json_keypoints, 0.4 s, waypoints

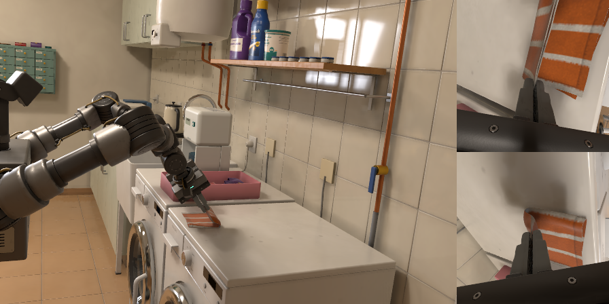R 664 -76 923, 59 13 -79, -80 10 -58, 3. L 684 65 924, 55 -25 -80, -80 11 -59, 3. Base. Camera 168 -1402 1375, 38 91 -18, 92 -38 8
{"right": {"points": [592.6, -91.8, 1018.2, 673.1, -77.0, 929.7, 654.7, -74.6, 916.3]}, "left": {"points": [617.4, 95.1, 1019.2, 674.5, 66.4, 917.0, 692.6, 64.0, 930.3]}, "base": [0.0, 0.0, 0.000]}

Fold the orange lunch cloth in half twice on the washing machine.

{"right": {"points": [588.6, -91.0, 1015.4, 670.5, -76.7, 928.0, 650.7, -74.2, 913.4]}, "left": {"points": [613.9, 95.6, 1016.7, 672.4, 66.6, 915.5, 688.4, 64.5, 927.4]}, "base": [-0.1, 0.0, 0.000]}
